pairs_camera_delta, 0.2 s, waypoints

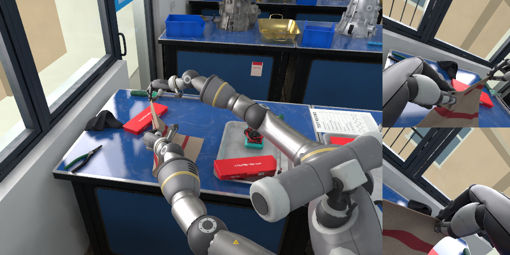R -169 -122 1317, -47 64 61, -84 -54 -9, 0, tips 14 30 106, 21 41 105, 5 41 105, -9 36 47, -18 35 42. L -122 16 1133, 17 -26 95, 98 10 -15, 0, tips 11 -33 106, 18 -44 106, 3 -41 106, -10 -38 103, -23 -40 92. Camera 845, 0 -82 -57

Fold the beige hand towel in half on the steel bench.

R: position x=+15 y=+9 z=-1 rotation rx=+0.0 ry=+0.1 rz=+0.0 thumb thumb_x=+0 thumb_y=+17 thumb_z=-6 index index_x=-3 index_y=-7 index_z=-2 middle middle_x=-1 middle_y=-6 middle_z=-3 ring ring_x=+0 ring_y=+0 ring_z=+0 little little_x=+0 little_y=+0 little_z=+0 | L: position x=-10 y=+11 z=-5 rotation rx=-1.8 ry=-1.0 rz=-0.4 thumb thumb_x=+3 thumb_y=-20 thumb_z=-7 index index_x=-1 index_y=+12 index_z=-4 middle middle_x=+0 middle_y=+5 middle_z=-2 ring ring_x=+0 ring_y=+0 ring_z=+0 little little_x=+0 little_y=+0 little_z=+0
